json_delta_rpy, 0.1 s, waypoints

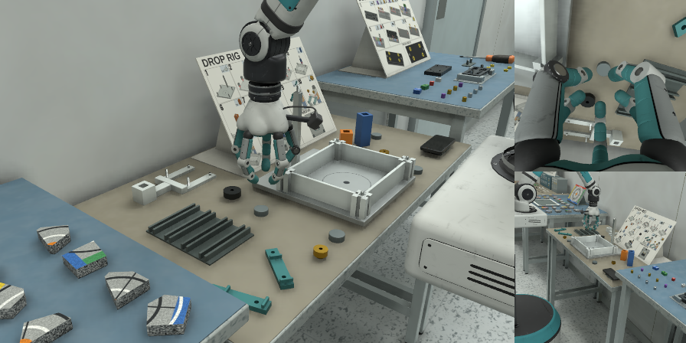R 527 -7 93, 0 -1 -100, 63 78 0, 45, tips 0 -31 147, 29 -9 146, 18 24 147, -18 25 146, -29 -10 146. Base. Camera 36 642 471, 56 -71 -42, -79 -62 0

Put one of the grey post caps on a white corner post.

{"arm": {"position": {"x": 2.4, "y": 5.2, "z": -8.8}, "rotation": {"roll": 0.3, "pitch": -0.1, "yaw": -2.0}, "thumb": {"thumb_x": 0.0, "thumb_y": 0.1, "thumb_z": -0.2}, "index": {"index_x": -0.1, "index_y": 0.0, "index_z": -0.4}, "middle": {"middle_x": 0.1, "middle_y": -0.3, "middle_z": -0.3}, "ring": {"ring_x": -0.1, "ring_y": 0.1, "ring_z": -0.3}, "little": {"little_x": 0.6, "little_y": 0.1, "little_z": -0.3}}, "base": {"forward": -0.2, "left": -0.2, "turn_left": 0.0}}
